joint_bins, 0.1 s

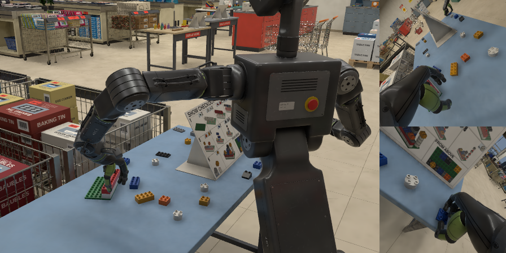R joints 14 36 -18 84 62 -58 -42, 472 -269 -3, 0 0 -100, 70 72 0, 16, tips 17 25 106, 18 67 107, 6 44 71, -10 40 63, -21 40 57. L joints 73 120 -118 100 144 -45 -106, 150 522 103, 0 0 -100, -71 71 0, 47, tips 15 -16 124, 24 -77 126, 6 -78 125, -10 -40 66, -21 -39 59. Torso joints 468. Base. Camera -1021 627 748, 89 -28 -35, -29 -96 2

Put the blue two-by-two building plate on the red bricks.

123 135 132 145 128 123 138 2 128 128 128 128 128 128 128 128 128 128 128 128 128 128 127 128 128 128 128 128 128 128 124 128 128 128 128 128 128 128 128 128 128 128 128 128 128 128 128 128 128 128
